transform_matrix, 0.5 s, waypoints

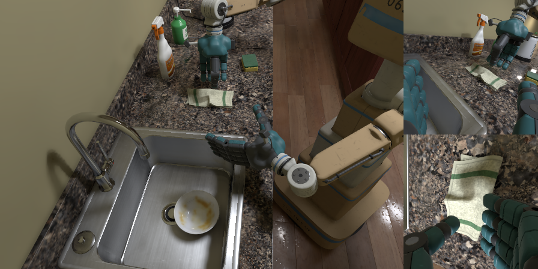R 475 -452 958, 19 18 -96, -53 -81 -26, 37, tips 0 -33 181, 43 30 184, 14 30 184, -14 30 184, -43 30 184. L 594 -168 989, 0 -99 -11, -97 -2 23, 156, tips 0 97 180, 43 -93 183, 14 -93 183, -14 -93 183, -43 -93 183. Camera 974 258 1650, -32 -56 -77, -81 58 -8
right matrix: 0.825 -0.530 0.195 0.475 -0.561 -0.807 0.182 -0.452 0.061 -0.259 -0.964 0.958; gripper: 0.037; thumb: 0.000 -0.033 0.181; index: 0.043 0.030 0.184; middle: 0.014 0.030 0.184; ring: -0.014 0.030 0.184; little: -0.043 0.030 0.184
left matrix: 0.227 -0.974 -0.005 0.594 -0.106 -0.020 -0.994 -0.168 0.968 0.226 -0.108 0.989; gripper: 0.156; thumb: 0.000 0.097 0.180; index: 0.043 -0.093 0.183; middle: 0.014 -0.093 0.183; ring: -0.014 -0.093 0.183; little: -0.043 -0.093 0.183

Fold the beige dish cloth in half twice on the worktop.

right matrix: 0.965 -0.230 0.128 0.480 -0.248 -0.958 0.142 -0.447 0.090 -0.169 -0.982 0.960; gripper: 0.048; thumb: 0.000 -0.039 0.181; index: 0.043 0.037 0.184; middle: 0.014 0.037 0.184; ring: -0.014 0.037 0.184; little: -0.043 0.037 0.184
left matrix: 0.227 -0.974 -0.004 0.595 -0.107 -0.020 -0.994 -0.168 0.968 0.226 -0.108 0.989
